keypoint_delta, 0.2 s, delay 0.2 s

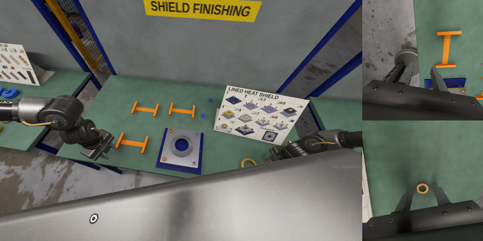R 514 758 189, 0 100 0, 17 0 -98, 50. L -329 581 190, 0 100 0, 42 0 91, 42. Base. Head -10 58. Camera 773, 0 85 53, 100 0 0

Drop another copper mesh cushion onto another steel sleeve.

R500501500507499461493499539 L500500500 B500500500
